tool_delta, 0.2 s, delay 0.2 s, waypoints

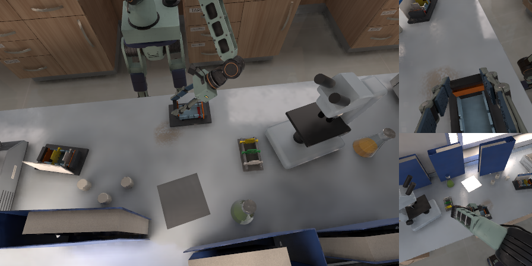R -103 743 494, -75 66 -9, -11 0 99, 57. Base. Camera 831, -1 90 44, 100 1 0

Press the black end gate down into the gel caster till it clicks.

R495498507500500500491 B500501500
